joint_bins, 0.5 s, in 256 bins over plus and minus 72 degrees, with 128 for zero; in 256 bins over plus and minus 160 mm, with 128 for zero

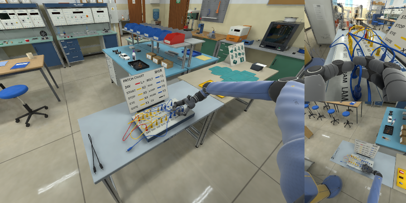R joints 83 54 -113 70 -36 72 116, 794 -354 83, -18 92 -35, 98 19 1, 0, tips 0 -14 160, 15 3 159, -15 13 160. Torso joints 723. Base. Head -13 38. Camera 141 -28 751, 76 -17 -62, -22 -97 0

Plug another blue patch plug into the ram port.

126 127 128 126 129 129 127 0 128 128 128 128 128 128 128 128 128 128 128 128 128 128 128
